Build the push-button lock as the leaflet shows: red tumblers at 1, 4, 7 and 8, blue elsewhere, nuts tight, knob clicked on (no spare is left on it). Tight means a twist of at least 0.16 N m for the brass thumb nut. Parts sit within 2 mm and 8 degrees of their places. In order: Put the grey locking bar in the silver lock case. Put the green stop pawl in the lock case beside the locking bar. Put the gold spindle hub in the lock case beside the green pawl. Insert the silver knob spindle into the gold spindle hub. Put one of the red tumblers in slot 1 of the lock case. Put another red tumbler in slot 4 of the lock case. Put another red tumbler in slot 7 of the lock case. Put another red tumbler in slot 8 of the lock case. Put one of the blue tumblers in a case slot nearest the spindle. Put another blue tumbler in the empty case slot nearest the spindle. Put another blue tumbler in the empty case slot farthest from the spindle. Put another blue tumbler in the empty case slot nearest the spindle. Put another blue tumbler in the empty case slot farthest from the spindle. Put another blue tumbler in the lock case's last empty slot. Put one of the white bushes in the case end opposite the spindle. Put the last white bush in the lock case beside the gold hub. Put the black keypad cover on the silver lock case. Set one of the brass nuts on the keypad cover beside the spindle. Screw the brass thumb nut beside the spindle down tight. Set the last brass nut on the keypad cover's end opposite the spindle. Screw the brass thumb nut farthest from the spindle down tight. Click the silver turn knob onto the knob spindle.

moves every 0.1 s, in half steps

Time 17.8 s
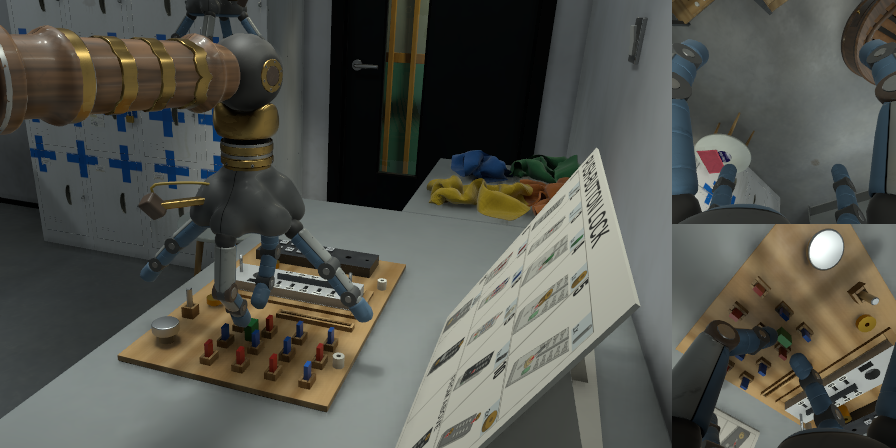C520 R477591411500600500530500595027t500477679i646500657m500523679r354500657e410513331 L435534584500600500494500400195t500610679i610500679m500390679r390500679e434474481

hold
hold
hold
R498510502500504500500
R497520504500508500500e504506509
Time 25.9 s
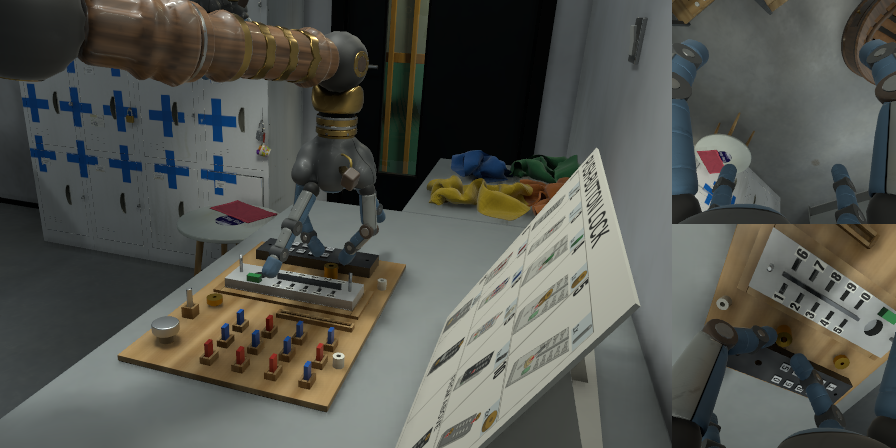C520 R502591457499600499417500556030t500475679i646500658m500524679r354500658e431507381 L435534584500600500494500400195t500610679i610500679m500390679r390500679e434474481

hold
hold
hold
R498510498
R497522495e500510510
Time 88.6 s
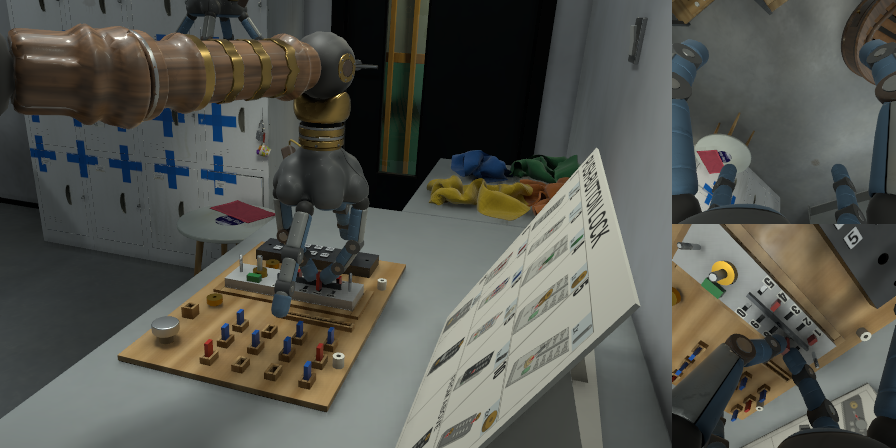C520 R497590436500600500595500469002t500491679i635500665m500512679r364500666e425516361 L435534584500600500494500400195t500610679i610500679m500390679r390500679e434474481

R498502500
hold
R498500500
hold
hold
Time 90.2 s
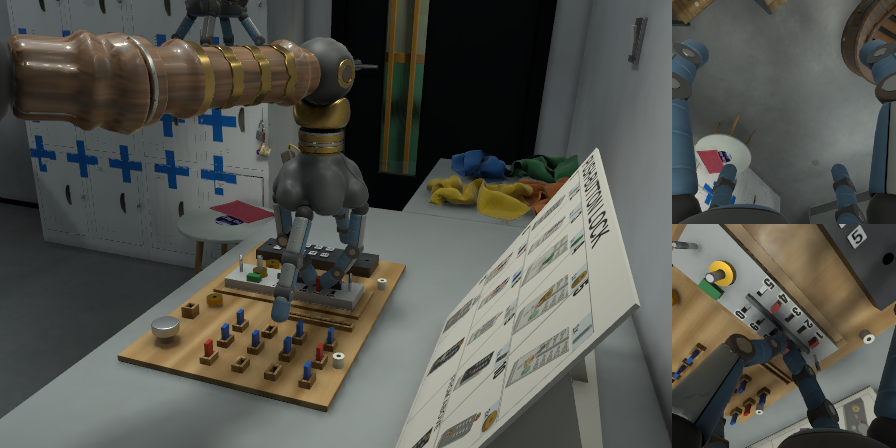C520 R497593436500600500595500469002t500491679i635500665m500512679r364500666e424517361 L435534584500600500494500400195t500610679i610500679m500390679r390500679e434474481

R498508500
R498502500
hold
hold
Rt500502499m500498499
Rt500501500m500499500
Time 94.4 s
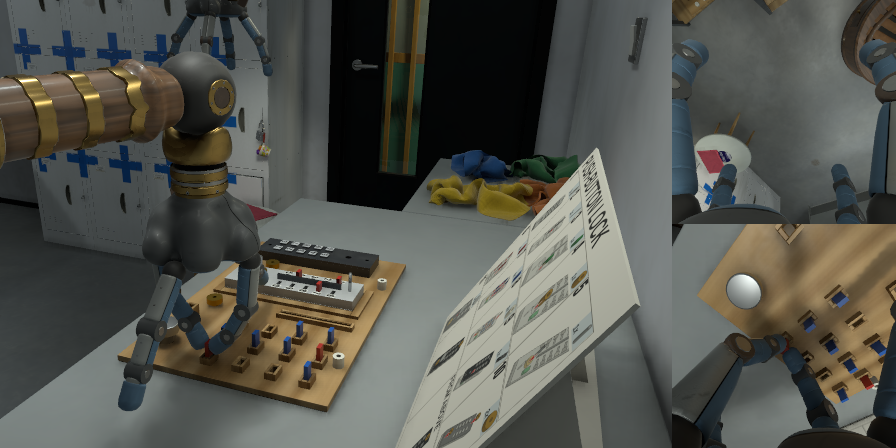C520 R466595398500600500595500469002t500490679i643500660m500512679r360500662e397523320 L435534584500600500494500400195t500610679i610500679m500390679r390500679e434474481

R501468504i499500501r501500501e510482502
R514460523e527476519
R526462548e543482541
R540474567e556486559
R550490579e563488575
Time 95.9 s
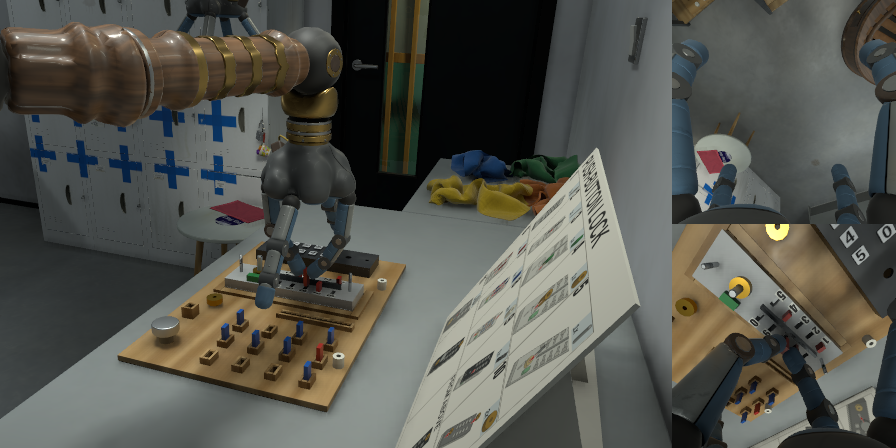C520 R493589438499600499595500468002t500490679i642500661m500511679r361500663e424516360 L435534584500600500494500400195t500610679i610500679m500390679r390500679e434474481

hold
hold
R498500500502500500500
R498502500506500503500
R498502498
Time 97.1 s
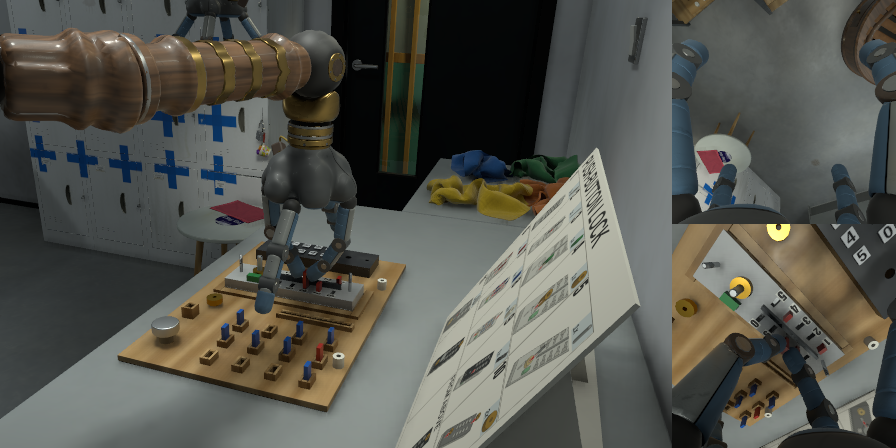C520 R493590438498600502595503469002t500490679i642500661m500511679r361500663e424517359 L435534584500600500494500400195t500610679i610500679m500390679r390500679e434474481

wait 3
R498500498
R498502498
R498502500
hold
hold
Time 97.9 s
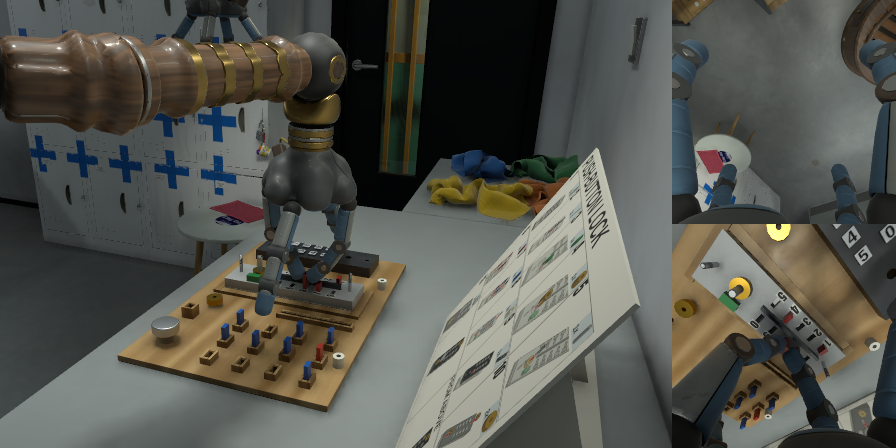C520 R493591438498600502595503469002t500490679i642500661m500511679r361500663e424517359 L435534584500600500494500400195t500610679i610500679m500390679r390500679e434474481

hold
Rt500501499m500499499
Rt500501500m500499500
Rt500499500m500501500
Rt500498500m500502500
Rt500497500m500502500
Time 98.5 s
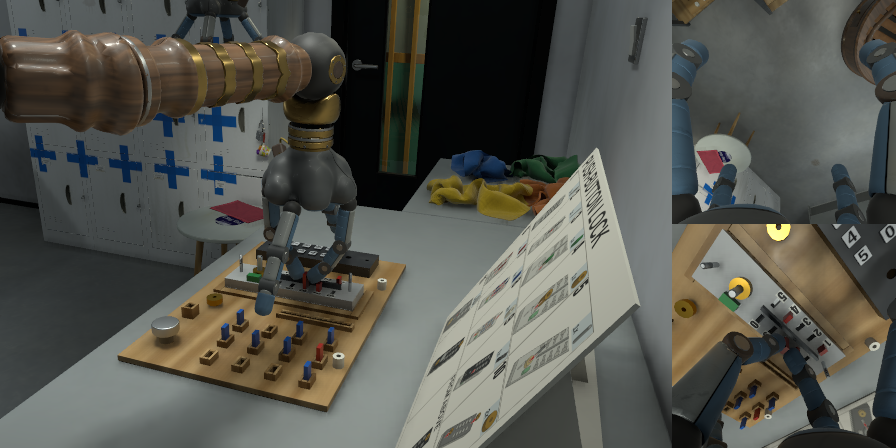C520 R493591438498600502595503469005t500488679i642500661m500513679r361500663e424517359 L435534584500600500494500400195t500610679i610500679m500390679r390500679e434474481

Rt500497500m500503500
Rt500497500i502500499m500501500r497500498
Ri503500498r495500496
R494494497i503500497r495500496
R491482492
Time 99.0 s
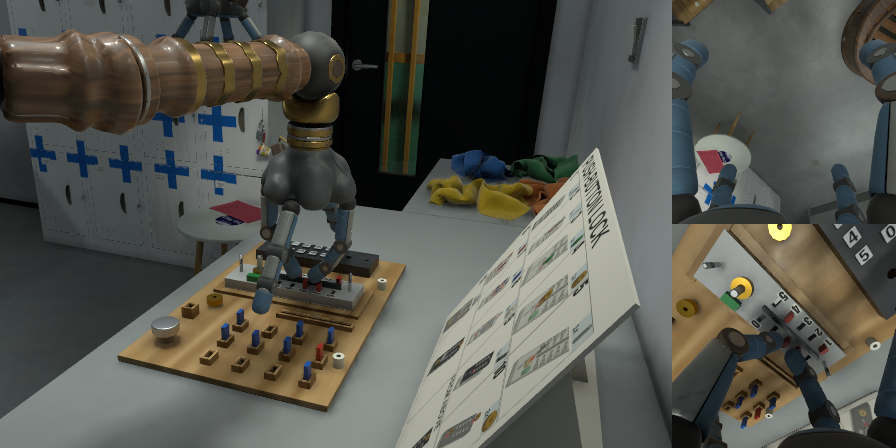C520 R492590437498600502595503468010t500485679i644500659m500515679r355500659e423517359 L435534584500600500494500400195t500610679i610500679m500390679r390500679e434474481

R476478475r498500498
R454488453498500498500i501500499e478498443
R437498433r499500499
R428500426498500498500
R433510433498500498500
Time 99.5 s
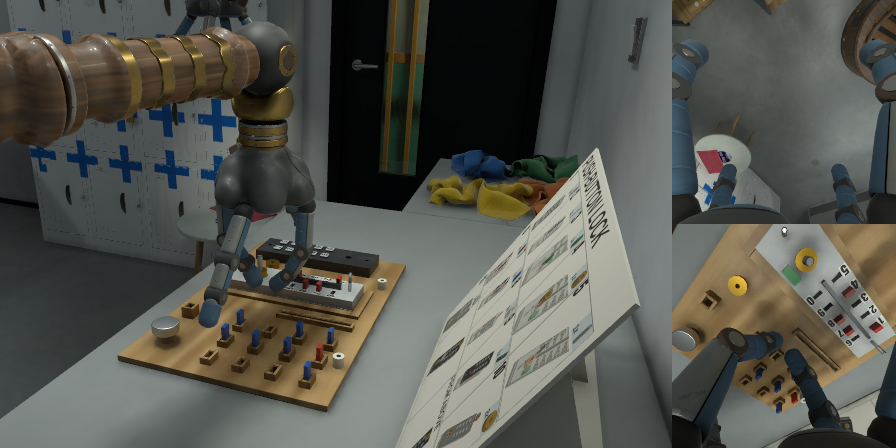C520 R478588422501600501595499468010t500485679i646500658m500514679r354500657e415518341 L435534584500600500494500400195t500610679i610500679m500390679r390500679e434474481

R447526445
R468534466498500502500e477518473
R484532487e493510495
R494520499
R498508500
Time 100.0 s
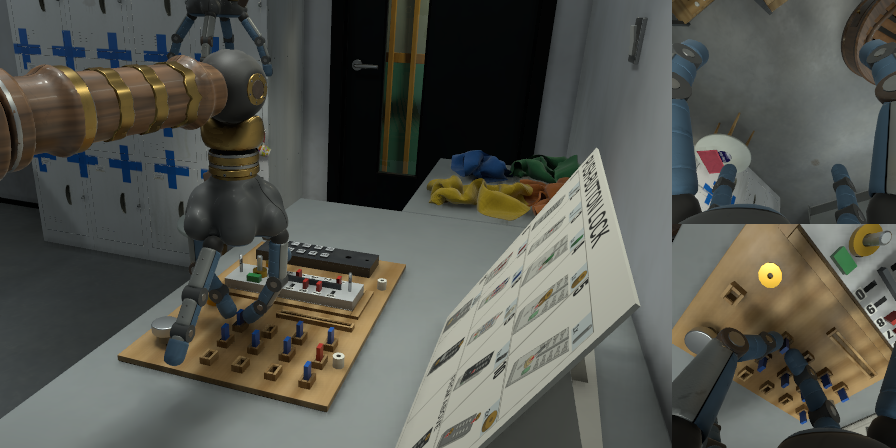C520 R472595416501600500595499468010t500485679i646500658m500514679r354500657e409522333 L435534584500600500494500400195t500610679i610500679m500390679r390500679e434474481

hold
hold
hold
Rt500506500m500495500
hold
Rt500506500m500494500
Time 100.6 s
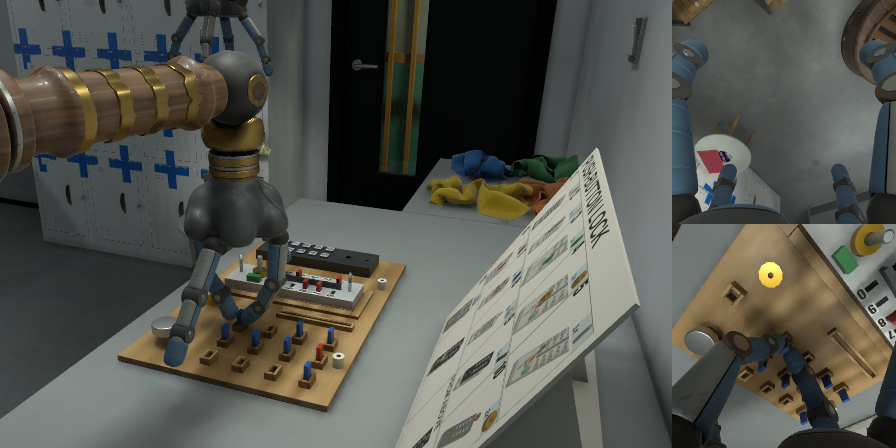C520 R472595416500600500595500468004t500489680i646500658m500512680r354500657e409522333 L435534584500600500494500400195t500610679i610500679m500390679r390500679e434474481

Rt500503499m500497499
Rt500503498i497500503m500495497r503500503
Ri494500505r505500504
Ri493500506
Rr503500503
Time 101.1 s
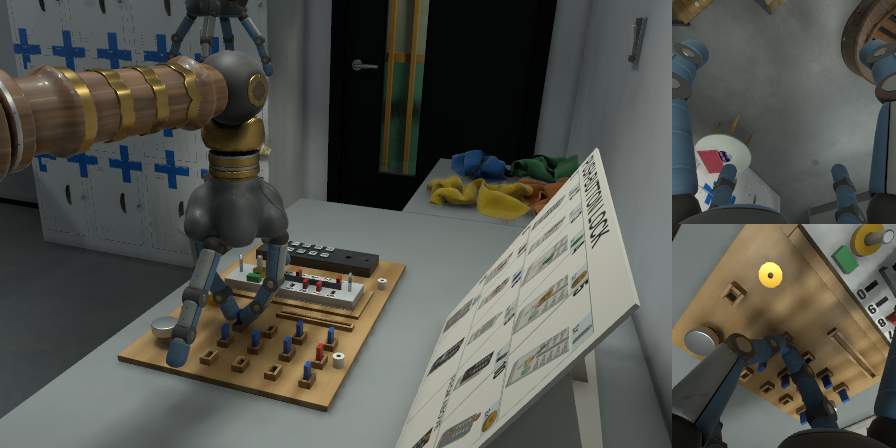C520 R472595416500600500595499468002t500490679i641500662m500511679r359500661e409522333 L435534584500600500494500400195t500610679i610500679m500390679r390500679e434474481

Ri496500503r505500504
hold
Ri497500502r503500502
R498490502r502500501
R500476502
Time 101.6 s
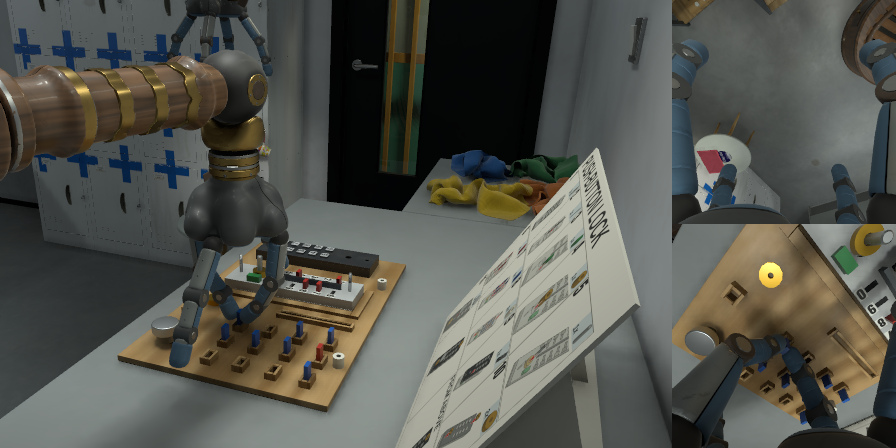C520 R472595416500600500595500468002t500490679i636500666m500511679r363500665e409522333 L435534584500600500494500400195t500610679i610500679m500390679r390500679e434474481

R505466515
R515466541
R524474568
R533486584500498500500e548486578
R533494584e544486579
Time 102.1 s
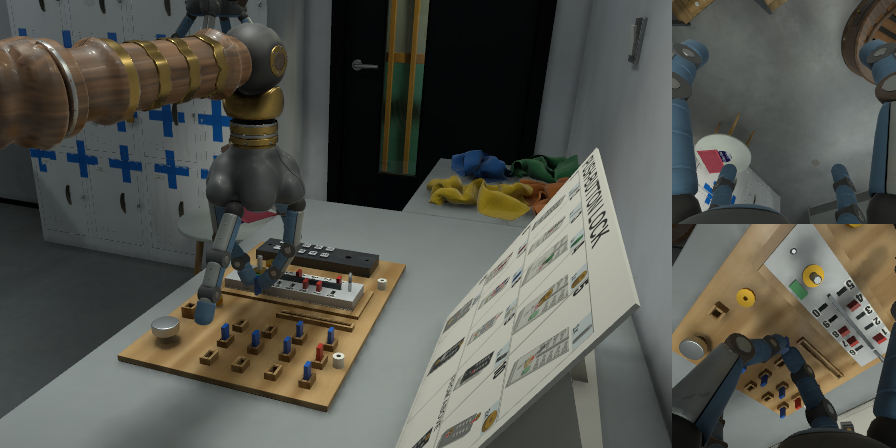C520 R478588429500600500595500469002t500490679i636500666m500511679r364500665e417518345 L435534584500600500494500400195t500610679i610500679m500390679r390500679e434474481

R528498570500498500500e534492569
R518504548
R507508526
R501508508
R498504500
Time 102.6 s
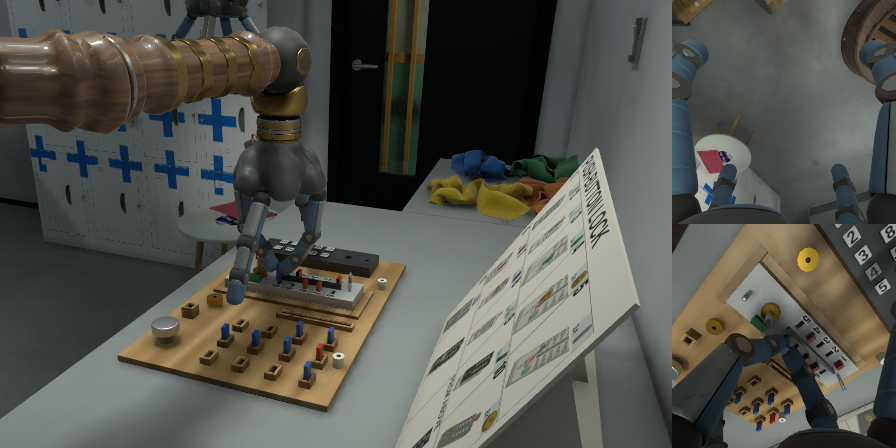C520 R483590441499600500595500470002t500490679i636500666m500511679r364500665e422518356 L435534584500600500494500400195t500610679i610500679m500390679r390500679e434474481

hold
R498498500500500498500
hold
hold
R496500497500504500500
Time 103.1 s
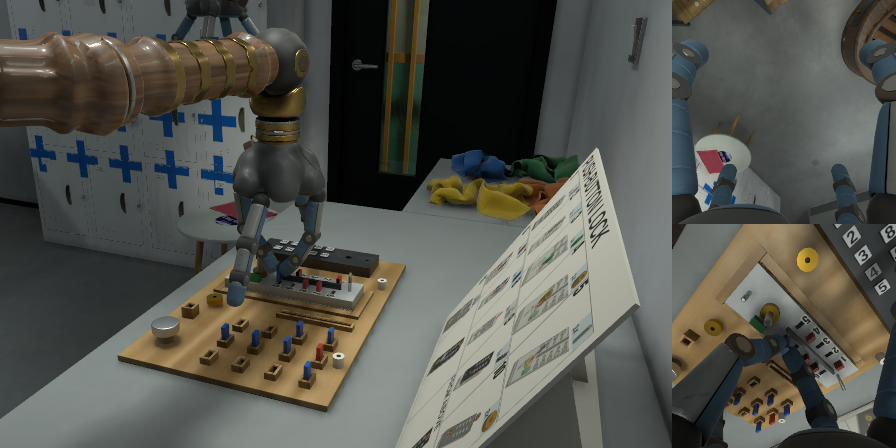C520 R483590441500600500595500470002t500490679i636500666m500511679r364500665e422518356 L435534584500600500494500400195t500610679i610500679m500390679r390500679e434474481

R496502497500506500500
R498502500
hold
hold
hold
R498500498
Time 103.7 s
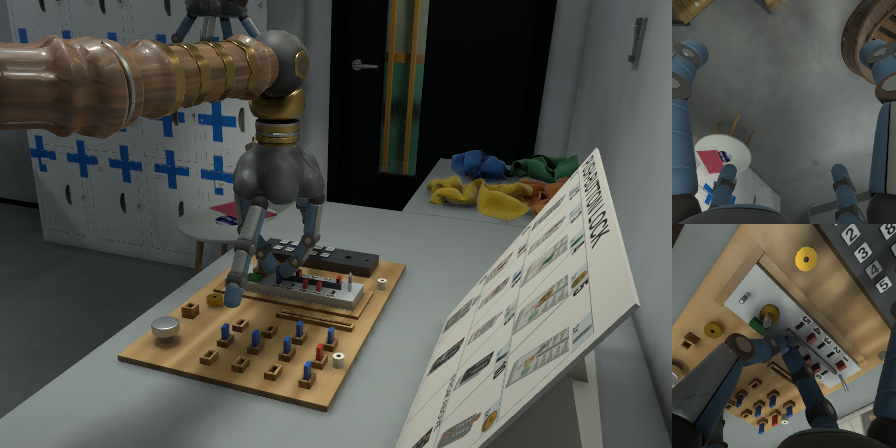C520 R483590441500600500595500467002t500490679i636500666m500511679r364500665e422519356 L435534584500600500494500400195t500610679i610500679m500390679r390500679e434474481

hold
R496502497
R496502499
hold
hold
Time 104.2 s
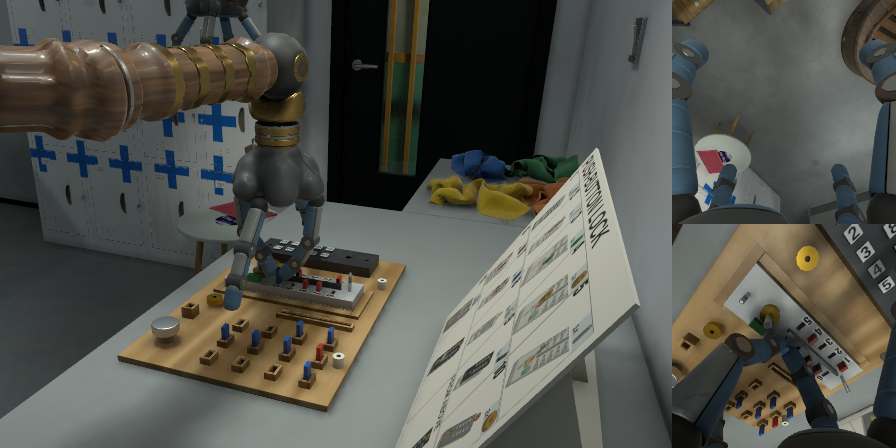C520 R483591441500600500595500467002t500490679i636500666m500511679r364500665e422519356 L435534584500600500494500400195t500610679i610500679m500390679r390500679e434474481

hold
R498506500
R498514500
hold
R498502500
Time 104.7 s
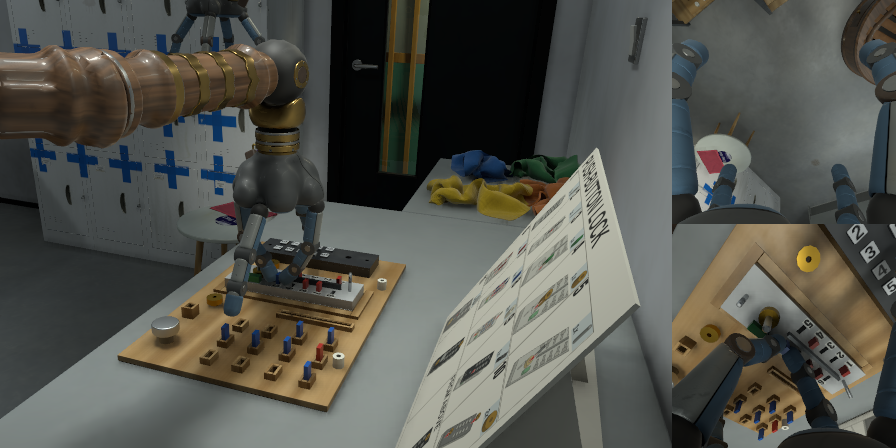C520 R483593441500600500595500467002t500489679i636500666m500511679r364500665e422520356 L435534584500600500494500400195t500610679i610500679m500390679r390500679e434474481

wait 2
Rt500501499m500498499
Rt500501500m500499500
Rt500499500m500501500
Rt500498500m500502500
Rt500497500m500503500
Rt500497500m500503500
Rt500497500i502500499m500503500r498500499
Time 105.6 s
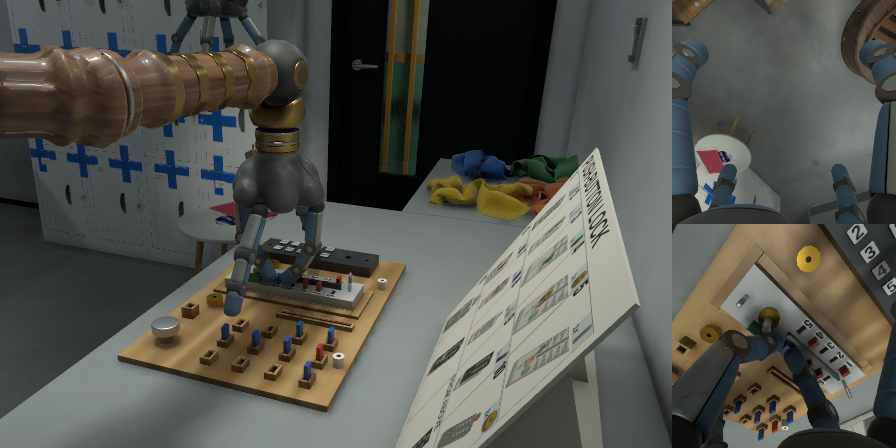C520 R483593441500600500595500467009t500486680i636500666m500514680r364500665e421520356 L435534584500600500494500400195t500610679i610500679m500390679r390500679e434474481

hold
hold
hold
R498490498
R501476494
R510470478i503500497r497500497
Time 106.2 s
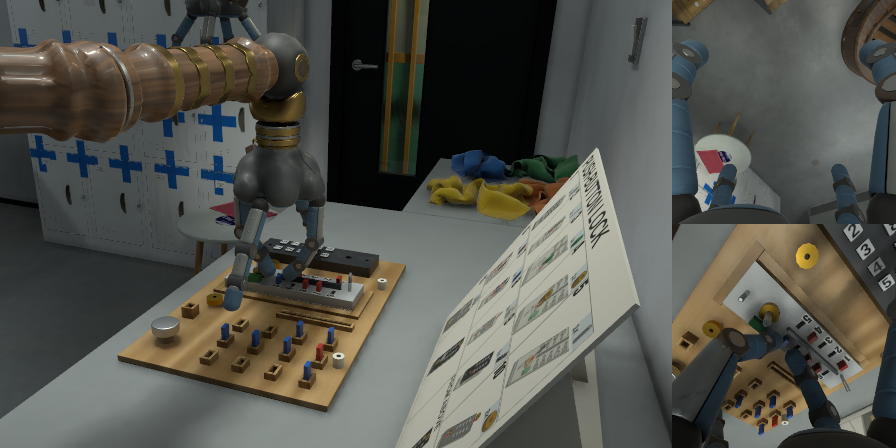C520 R483590440500600500595500468012t500484680i638500665m500515680r362500664e422519356 L435534584500600500494500400195t500610679i610500679m500390679r390500679e434474481

R528476448t500501499i506500495r494500495e497482481
R543486425i507500494m500499499r494500495e493482472
R547494413r495500496e491488472
R549498411e492490476
R549498411500498500500i502500499r498500498
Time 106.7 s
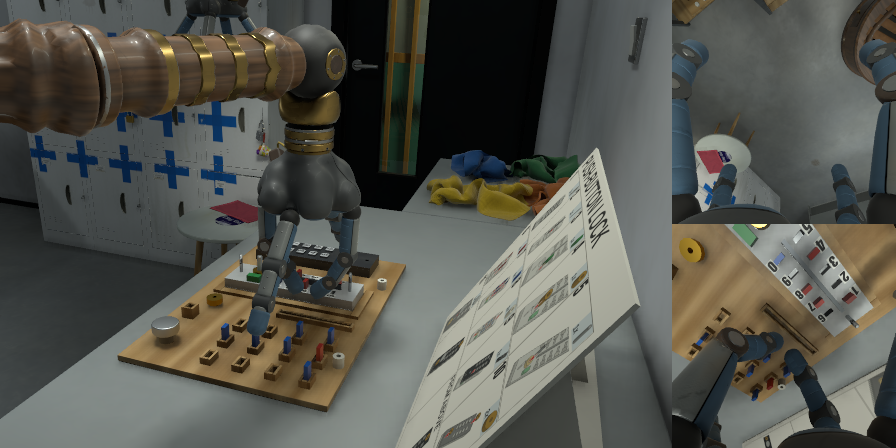C520 R495588418500600500595500468009t500485679i645500658m500514679r355500658e419515348 L435534584500600500494500400195t500610679i610500679m500390679r390500679e434474481

R543506421
R534520435
R522530459
R509528483
R500518498i501500499
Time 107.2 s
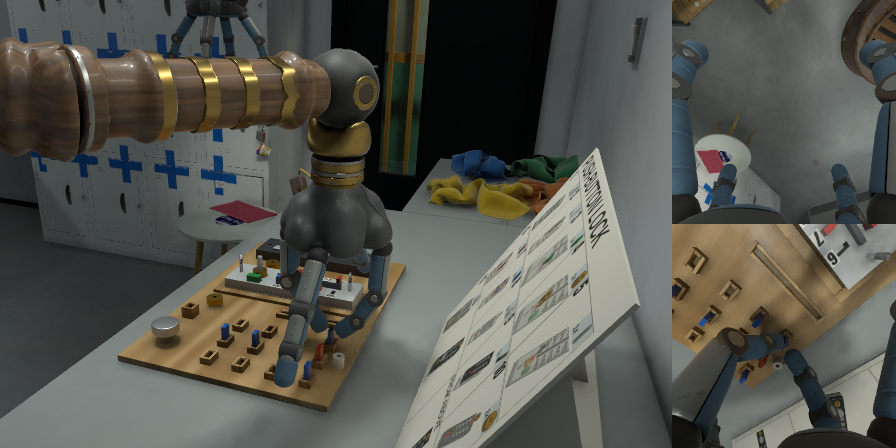C520 R503594406499600500595501468009t500486679i645500659m500514679r354500657e418517345 L435534584500600500494500400195t500610679i610500679m500390679r390500679e434474481

hold
R496500501
Ri502500498
hold
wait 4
Rt500504500i502500498m500496500
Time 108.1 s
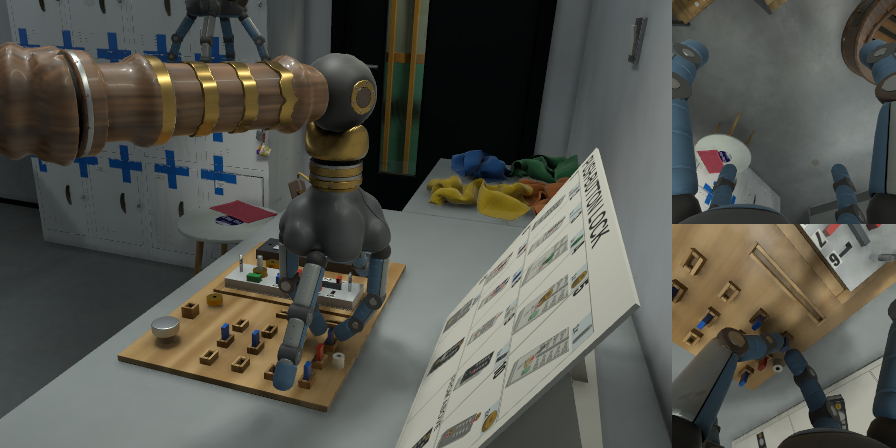C520 R502595406500600500595500468009t500486679i644500659m500514679r354500657e417518345 L435534584500600500494500400195t500610679i610500679m500390679r390500679e434474481

hold
Rt500505500m500495500
Rt500505500m500495500
Rt500501499i502500498m500497498r501500501
Ri501500499r503500503
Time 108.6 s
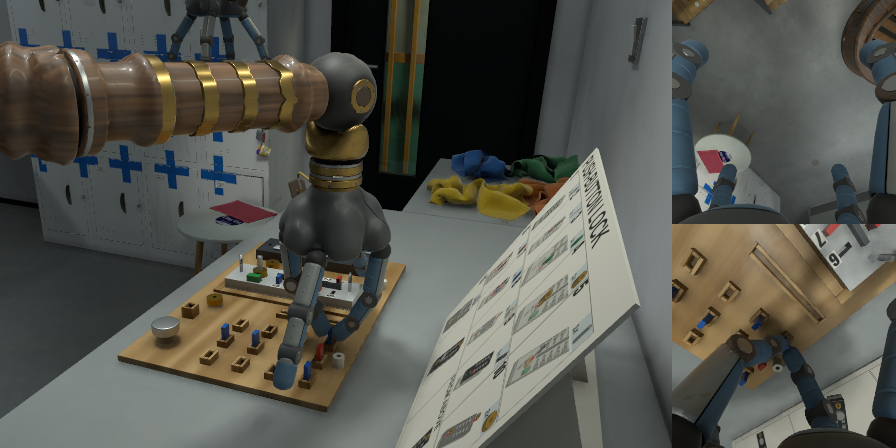C520 R502595406500600500595500468002t500490680i643500660m500511680r354500658e417518345 L435534584500600500494500400195t500610679i610500679m500390679r390500679e434474481

Ri500500499r505500504
Ri500500499r505500504
hold
Ri503500498m500499499r502500502
hold
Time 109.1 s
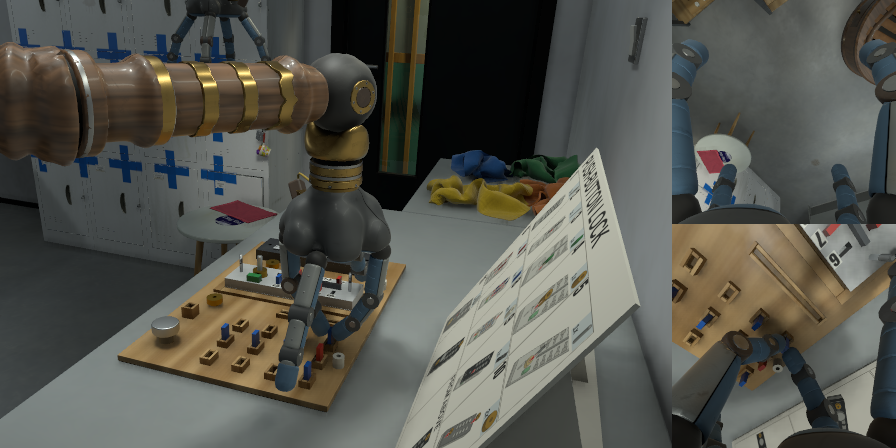C520 R502595406500600500595500468003t500489679i638500665m500511678r360500662e417518345 L435534584500600500494500400195t500610679i610500679m500390679r390500679e434474481

R498488502
R498472502m500498499r501500501e509480506
R490460521
R476454552
R463462581
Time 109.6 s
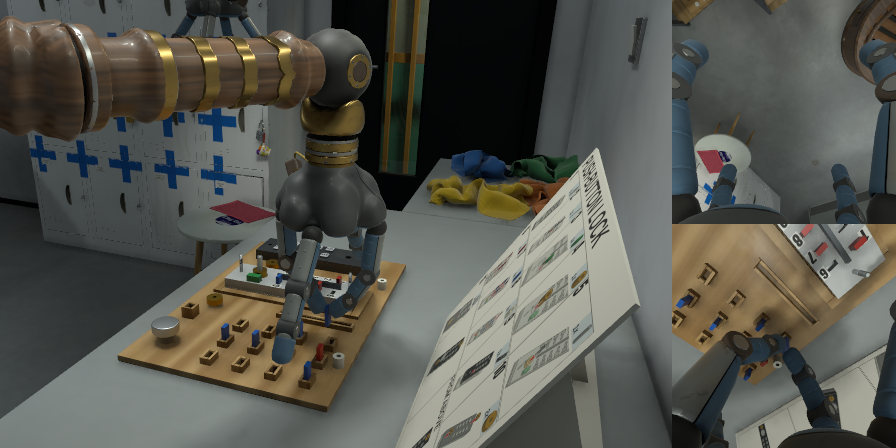C520 R500587412500600500595500468003t500489679i642500661m500511678r361500664e419514346 L435534584500600500494500400195t500610679i610500679m500390679r390500679e434474481

R456480596i499500500e519498540
R455496601e521502549
R454500603i498500501e521506553
R456502596i498500502e518512554
R460506584e515514552
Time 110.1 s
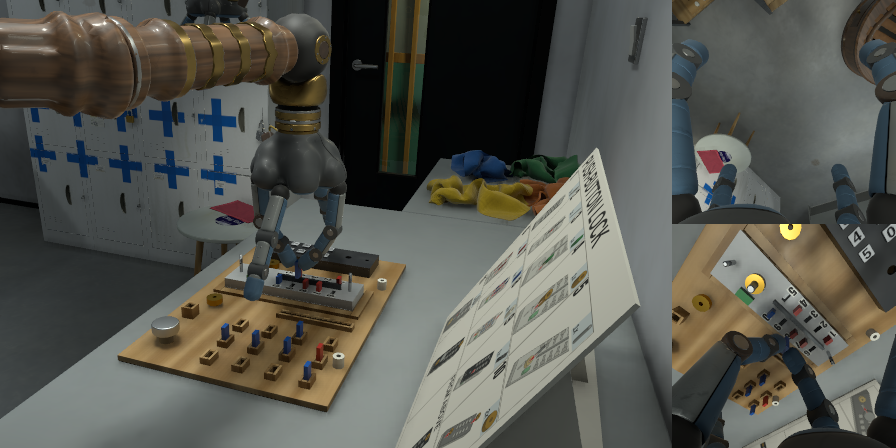C520 R489585439500600499595500468003t500489679i640500662m500511678r361500664e423515357 L435534584500600500494500400195t500610679i610500679m500390679r390500679e434474481

R470512562e511512541
R484518532
R494516509
hold
hold
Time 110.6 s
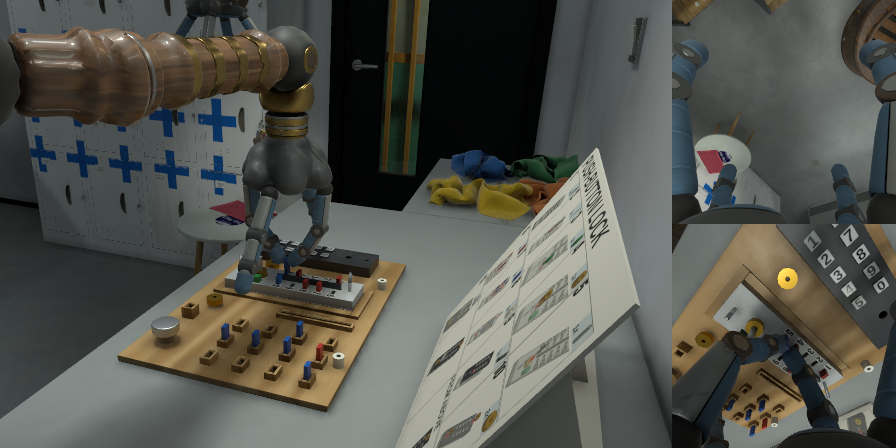C520 R485589447500600500595500468003t500489679i638500664m500511678r361500664e425517362 L435534584500600500494500400195t500610679i610500679m500390679r390500679e434474481

hold
hold
R498500500504500503500
R498502498505500507500
hold
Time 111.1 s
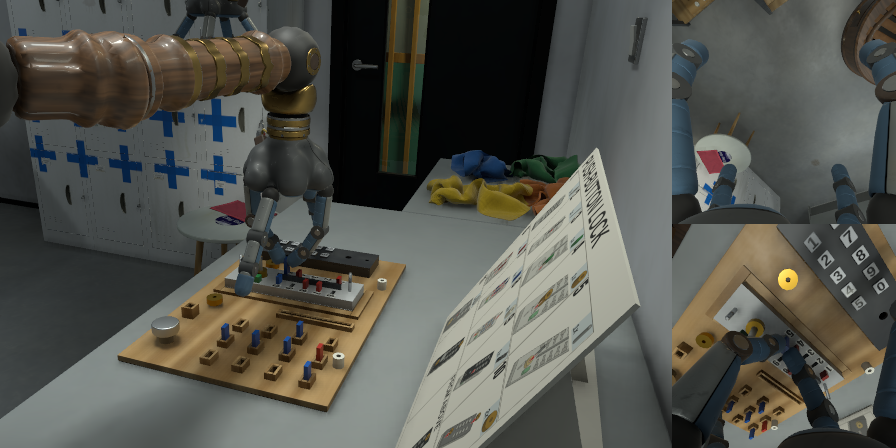C520 R485589447497600502595503468003t500489679i638500664m500511678r361500664e424518362 L435534584500600500494500400195t500610679i610500679m500390679r390500679e434474481

hold
hold
R496500499
R496502499
R498504500
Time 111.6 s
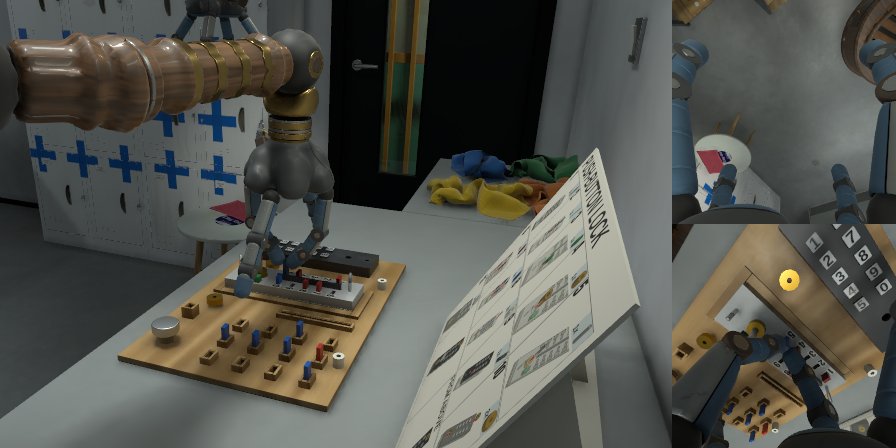C520 R485590447497600502595504468003t500489679i638500664m500511678r361500664e424518362 L435534584500600500494500400195t500610679i610500679m500390679r390500679e434474481

R498504500t500502499
hold
hold
hold
Rt500501500m500499500
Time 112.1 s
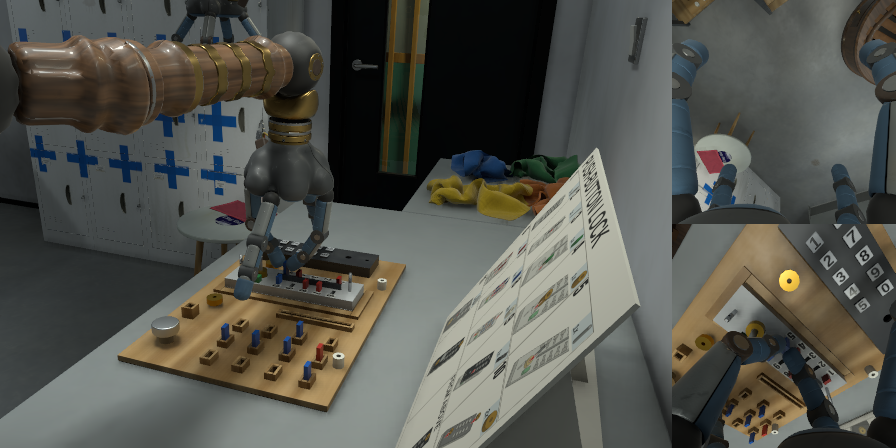C520 R485591447497600502595504468003t500489678i638500664m500511678r361500664e424519362 L435534584500600500494500400195t500610679i610500679m500390679r390500679e434474481

Rt500499500m500499500
Rm500501500
Rt500498500m500502500
Rt500498500
Ri501500499m500502500r499500499
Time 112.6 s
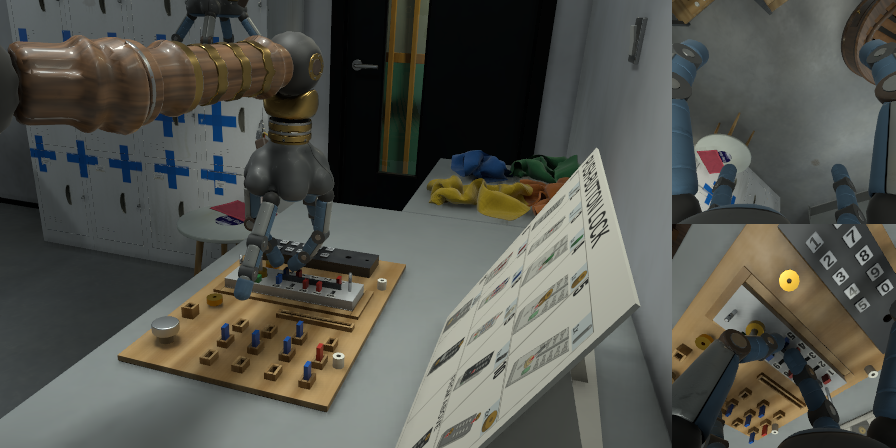C520 R485591447497600502595504468007t500487679i638500664m500513679r361500664e424519362 L435534584500600500494500400195t500610679i610500679m500390679r390500679e434474481

Ri504500497r496500497
Rt500499500i506500495r495500495
R499492496r495500496
R500480490i503500497
R504478470i504500496r498500498
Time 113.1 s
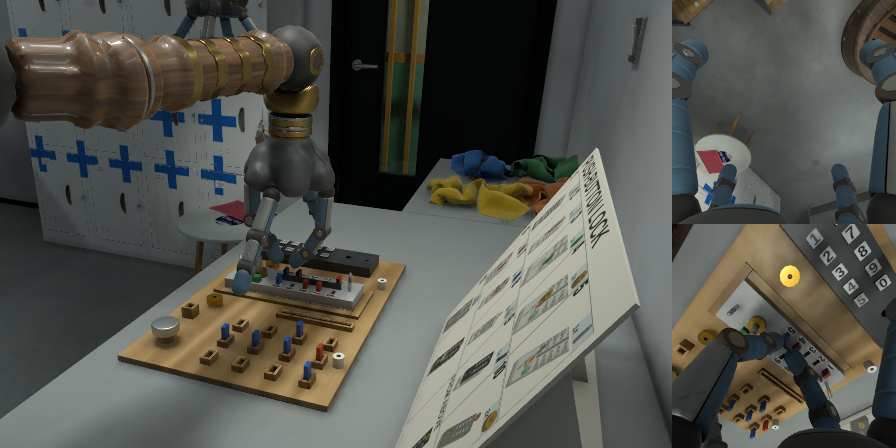C520 R485588446497600502595503468009t500486679i642500661m500514679r355500658e424518362 L435534584500600500494500400195t500610679i610500679m500390679r390500679e434474481

R507488440r499500499e489494463
R514498415i505500496e483494450
R516500403500500498500r496500496e478496443
R516498401498500498500i503500497r497500497e476498445
R516498401r497500497e477498451
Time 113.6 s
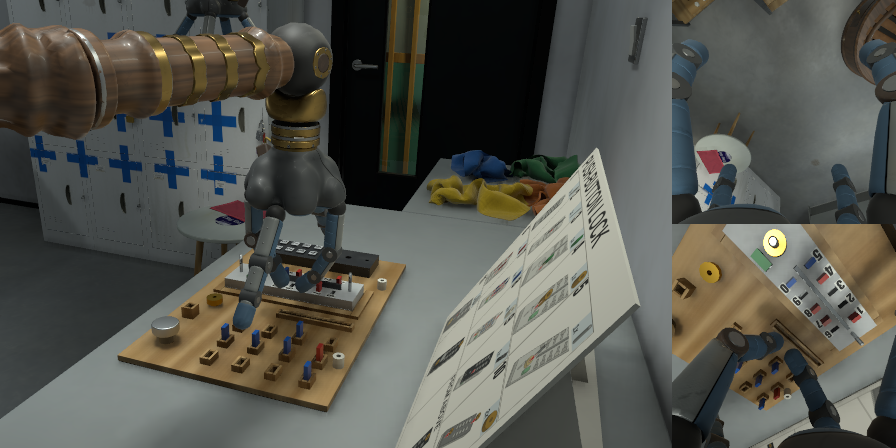C520 R489588422498600502595502469009t500486679i646500657m500514679r357500660e419516347 L435534584500600500494500400195t500610679i610500679m500390679r390500679e434474481

R516498401e474500452
R516498401498500498500r496500496e476496455
R516498401e477496459
R516498401498502498500e478496463
R514508413e483500472
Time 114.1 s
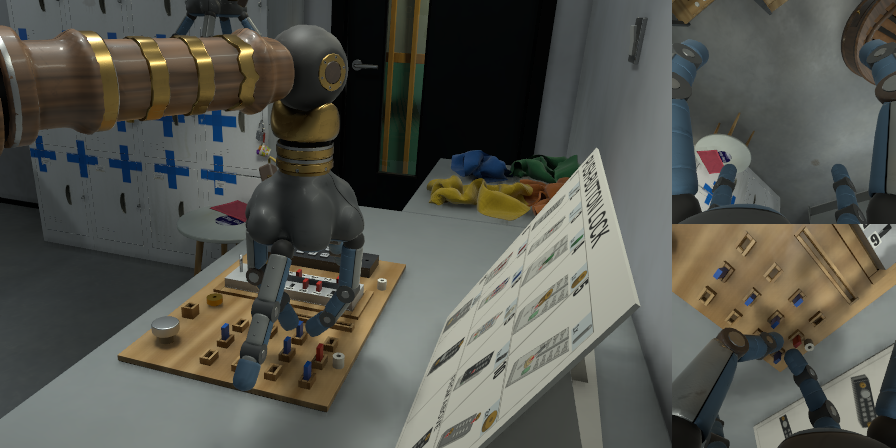C520 R494588395500600501595501468009t500486679i646500657m500514679r357500660e411515333 L435534584500600500494500400195t500610679i610500679m500390679r390500679e434474481

R511524431498500500500
R506532458
R501528484
R498518498
R498508502
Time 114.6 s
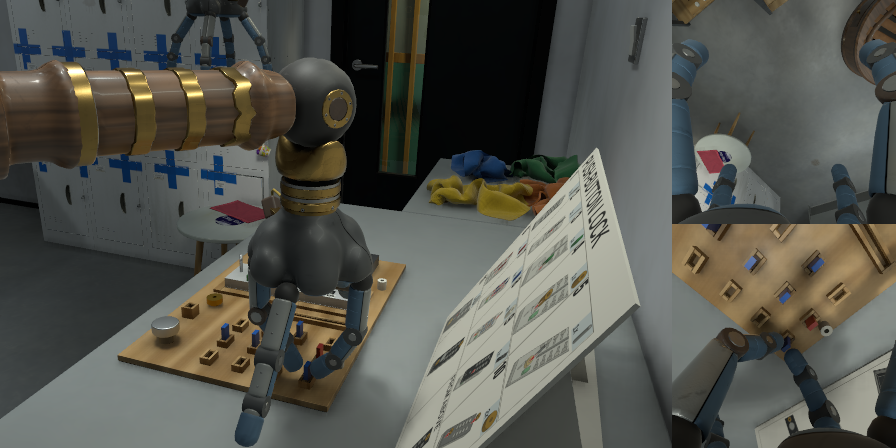C520 R496595387499600501595501468009t500486679i646500657m500514679r357500660e408518330 L435534584500600500494500400195t500610679i610500679m500390679r390500679e434474481

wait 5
R500496502
hold
hold
R498498502
hold
Rt500502500m500497500r497500498
